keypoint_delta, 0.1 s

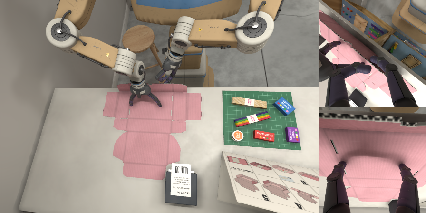R -186 757 292, -2 96 -26, 100 0 -8, 126, tips 0 -74 146, 0 74 147. L -78 713 384, -37 89 -28, 78 46 42, 0, tips 0 1 147, 0 -11 108. Base. Camera 1573, -14 93 34, 99 15 0

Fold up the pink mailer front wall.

R499505501511501499492500502t500504501i500497501 L500500500501501501501501501t500498499i500500501 B500500500
